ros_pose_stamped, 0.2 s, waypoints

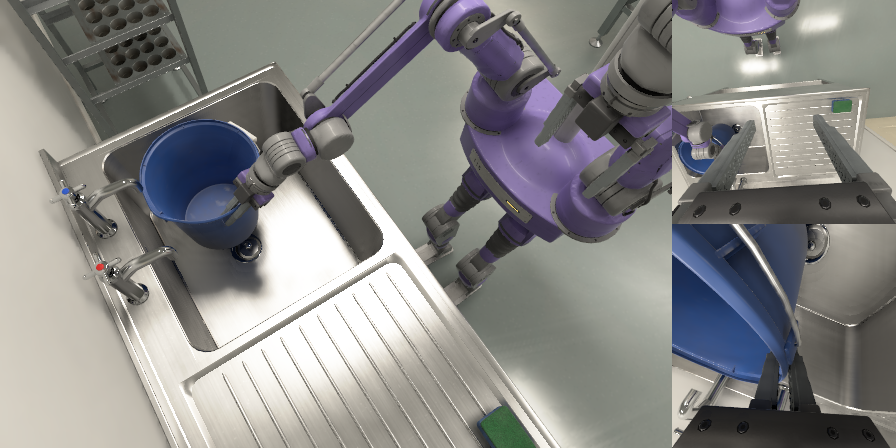R 701 -246 903, 63 -12 -77, -14 95 -26, 9. L 314 156 1379, 0 0 -100, 0 100 0, 80. Camera 743 260 1901, -23 -33 -92, -85 53 2
right_pose: {position: {x: 0.7012, y: -0.2461, z: 0.9029}, orientation: {x: -0.112, y: 0.933, z: -0.102, w: 0.327}}
right_gripper: {position: 0.0094}
left_pose: {position: {x: 0.3138, y: 0.1559, z: 1.3787}, orientation: {x: 0.000, y: 1.000, z: 0.000, w: 0.000}}
left_gripper: {position: 0.0800}

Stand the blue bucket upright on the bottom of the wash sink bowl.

right_pose: {position: {x: 0.7301, y: -0.2629, z: 0.8879}, orientation: {x: -0.096, y: 0.934, z: -0.115, w: 0.324}}
right_gripper: {position: 0.0001}
left_pose: {position: {x: 0.3133, y: 0.1563, z: 1.3787}, orientation: {x: 0.000, y: 1.000, z: 0.000, w: 0.000}}
